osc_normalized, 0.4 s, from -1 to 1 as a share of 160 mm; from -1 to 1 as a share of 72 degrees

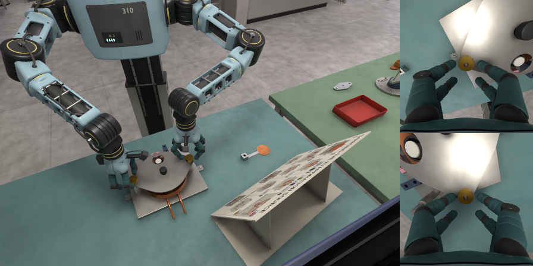R 544 -13 948, 0 0 -100, 100 -4 0, 36, tips 19 -26 131, 19 26 131, -19 25 131, -19 -26 131. L 463 192 948, 0 0 -100, -11 -99 0, 36, tips 18 26 131, 19 -26 131, -19 -26 131, -19 26 131. Base. Camera 955 197 1555, -69 5 -72, 11 99 -3

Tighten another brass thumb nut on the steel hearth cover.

[0.076, 0.057, 0.002, -0.003, -0.002, 0.651, 0.36, 0.000, 0.000, 0.000, 0.000, 0.000, 0.000, 0.000, 0.000, 0.000, 0.000, 0.000, 0.000, 0.050, -0.082, -0.002, 0.005, -0.003, 0.696, 0.35, 0.000, 0.000, 0.000, 0.000, 0.000, 0.000, 0.000, 0.000, 0.000, 0.000, 0.000, 0.000, 0.000, 0.000, 0.000]
